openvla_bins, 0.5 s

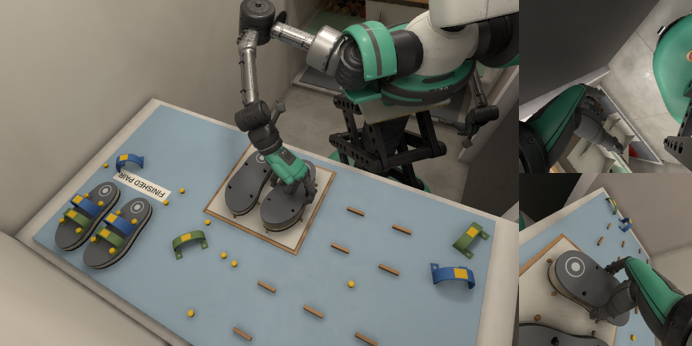R 78 44 804, -2 71 70, 86 37 -35, 82, tips 16 -1 125, 24 96 127, 6 96 125, -10 42 56, -22 42 51. L 761 -184 1254, -30 -21 93, -87 -33 -36, 96, tips 15 12 123, 21 -106 124, 4 -106 125, -13 -107 122, -28 -104 102. Base. Camera 1596, -10 -57 -81

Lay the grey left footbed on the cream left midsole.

128 130 130 128 129 127 177 127 127 128 128 128 128 128 128 128 128 129 127 128 128 128 128 128 128 128 128 128 255 128 128 128 128 128 128 128 128 128 128 128 128 128 128 128 128 128 128
